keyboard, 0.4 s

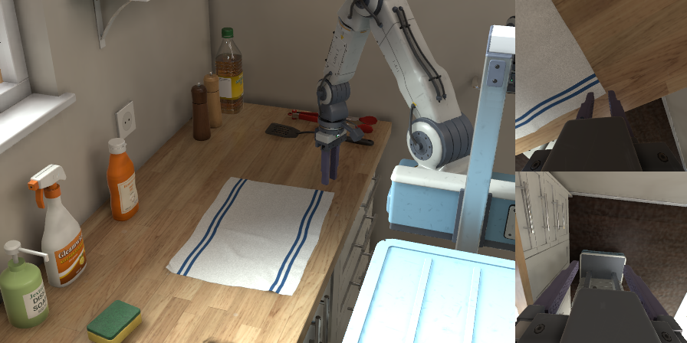R 594 741 1498, 0 100 0, 94 0 -34, 80. L 170 891 1520, -1 100 -1, 66 1 75, 24. Camera 1850, -1 50 87, 100 2 0

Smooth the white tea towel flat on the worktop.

L> d1 s1
